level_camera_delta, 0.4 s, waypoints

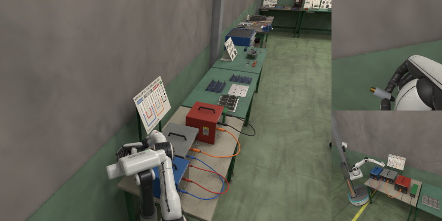R -323 1131 1170, -42 60 -68, -88 -9 46, 4, tips 24 48 154, 26 83 156, 9 64 88, -14 61 79, -31 60 72. Base. Camera 1318, -1 52 85, 100 3 0

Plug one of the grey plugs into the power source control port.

R489407469472509513496t503519492i504481489m500500501r500500500l501499500 B500500500
